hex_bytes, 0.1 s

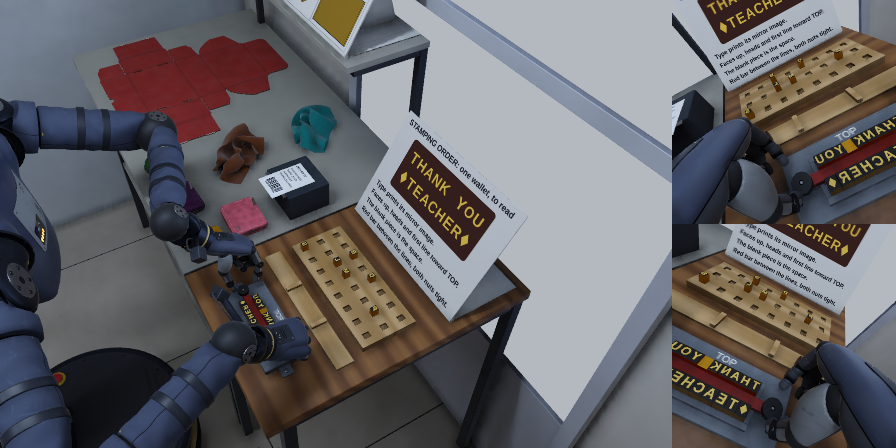R -100 1020 625, -10 97 22, 87 -2 50, 22, tips 13 19 125, 15 69 126, 7 43 74, -10 40 66, -21 39 60. L -191 1019 785, 14 97 -20, -87 3 -50, 20, tips 14 -21 125, 15 -69 125, 7 -43 74, -10 -40 66, -22 -39 60. Camera 1061, 0 73 68, 100 0 0

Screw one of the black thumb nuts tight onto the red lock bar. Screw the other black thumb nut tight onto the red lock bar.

7FF7FF800800800801ECB8058137F6800800800800800800800800800800800800801800800800800801F4D800800800800800800800800800800800800800800800
